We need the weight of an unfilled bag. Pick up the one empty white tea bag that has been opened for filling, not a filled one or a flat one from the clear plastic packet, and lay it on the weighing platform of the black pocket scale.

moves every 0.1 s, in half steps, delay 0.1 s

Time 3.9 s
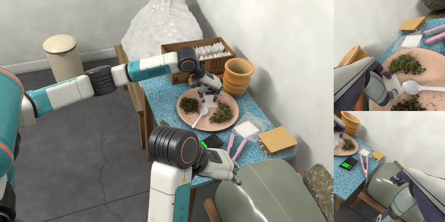C546 R526650335500600500595500530093t515490622i521603619m504605623r487605619l472601598e489660270 L545690445498600500401498490013t515475622i515430623m506464587r491468578l481468570e442660438

hold
L498496502
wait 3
L500502500
L502510504
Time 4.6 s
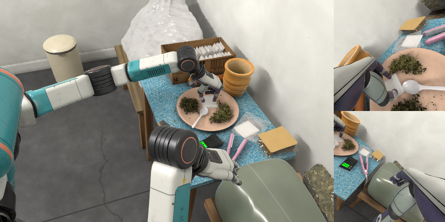C546 R526650335500600500595500530093t515490622i521603619m504605623r487605619l472601598e489660270 L544690445498600500401498490013t515475622i515430623m506464587r491468578l481468570e441660438

L506520508
L506522508
L504518506
L502514504
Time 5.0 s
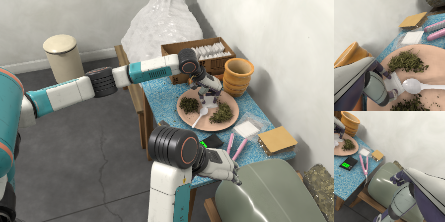C546 R526650335500600500595500530093t515490622i521603619m504605623r487605619l472601598e489660270 L546695447498600500401498490013t515475622i515430623m506464587r491468578l481468570e442661437

L500512500
L500510500
L500510500t500499500
hold
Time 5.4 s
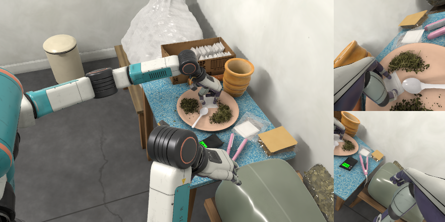C546 R526650334500600500595500530093t515490622i521603619m504605623r487605619l472601598e489660270 L546696447499600500401499490014t515476622i515430623m506464587r491468578l481468570e443661436

L498508500
hold
L500506500i499500499
R500498500 L500506500
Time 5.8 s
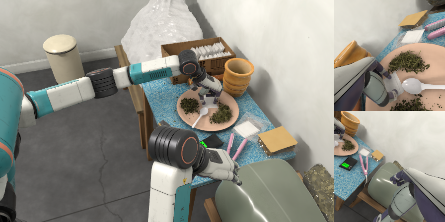C546 R526650335500600500595500530093t515490622i521603619m504605623r487605619l472601598e489660270 L546696447498600500401498490014t515476622i515430623m506464587r491468578l481468570e443661437

R498498500 L496506502t500498500
L498506500t500498500
L502506498t500490497i501510499m500501497r500501498l501500499
Lt501479493i503522496m501502496r500501496l502501496
